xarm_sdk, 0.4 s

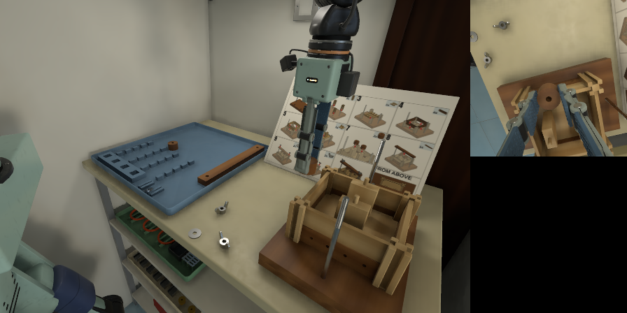R 559 -106 172, 0 1 -100, 93 36 0, 34. Base. Camera 232 -384 382, 45 77 -46, 87 -49 2
arm.set_servo_cartesian([558.8, -105.9, 172.2, -179.9, -0.4, 111.1])
arm.set_gripper_position(209)
base.move(0.0, 0.0, 0.0)

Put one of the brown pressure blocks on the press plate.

arm.set_servo_cartesian([571.4, -192.2, 192.4, -179.9, -0.2, 111.1])
arm.set_gripper_position(133)
base.move(-0.1, -0.2, 0.0)
